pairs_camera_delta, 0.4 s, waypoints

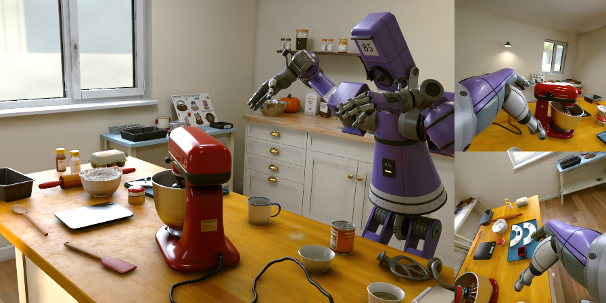R 123 -192 1705, -52 74 -43, -52 12 84, 96, tips 15 -12 123, 21 106 124, 4 106 125, -13 107 122. L 332 -93 1241, -75 53 39, 60 29 75, 96, tips 15 12 123, 21 -106 124, 4 -106 125, -13 -107 122. Base. Camera 587, 3 -97 -23

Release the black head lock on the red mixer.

R: position x=-1 y=+0 z=+0 rotation rx=-0.1 ry=+0.0 rz=+0.0 | L: position x=-1 y=+0 z=+0 rotation rx=+0.0 ry=+0.0 rz=-0.1 | base forward=+18 left=-69 turn_left=+5.4
